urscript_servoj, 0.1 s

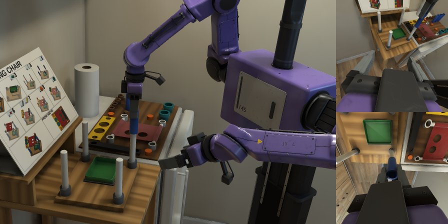R joints 165 -14 -18 125 38 -54 14, 399 -314 1098, 0 0 -100, -52 -86 0, 30. L joints 118 57 60 120 -39 -33 -31, 474 46 1139, 20 -79 -57, -97 -24 0, 94. Torso joints 835. Base. Camera 1059 784 1735, -53 -72 -44, -82 56 7
servoj([2.8801, -0.2392, -0.3129, 2.1895, 0.6713, -0.9484, 0.2440]) # right
rq_move(174) # right
servoj([2.0666, 0.9928, 1.0552, 2.0970, -0.6791, -0.5727, -0.5399]) # left
rq_move(0) # left
set_torso([0.835])
set_base([0.000, 0.000, 0.0000])

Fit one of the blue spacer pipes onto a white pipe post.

servoj([2.8280, -0.2199, -0.3020, 2.2012, 0.6682, -0.8656, 0.2066]) # right
rq_move(202) # right
set_base([0.000, 0.000, 0.0001])
